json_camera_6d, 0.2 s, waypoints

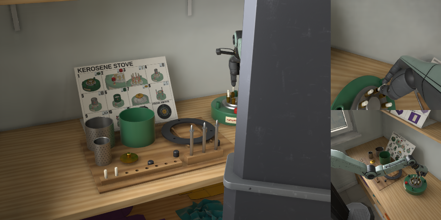R 315 -131 1668, 2 91 42, 13 -42 90, 0, tips 20 44 149, 22 67 151, 8 54 76, -14 51 67. Base. Camera 721, -2 -91 -41
{"arm": {"position": [0.315, -0.131, 1.668], "rotation": [-0.992, -0.033, 0.123, 0.126, -0.421, 0.898], "gripper": 0.000, "thumb": [0.020, 0.044, 0.149], "index": [0.022, 0.067, 0.151], "middle": [0.008, 0.054, 0.076], "ring": [-0.014, 0.051, 0.067]}, "base": [0.000, 0.000, 0.000]}

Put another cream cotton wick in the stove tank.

{"arm": {"position": [0.314, -0.122, 1.672], "rotation": [-0.992, -0.035, 0.122, 0.125, -0.429, 0.894], "gripper": 0.000, "thumb": [0.022, 0.055, 0.145], "index": [0.024, 0.057, 0.147], "middle": [0.008, 0.054, 0.076], "ring": [-0.014, 0.051, 0.068]}, "base": [0.000, 0.000, 0.000]}
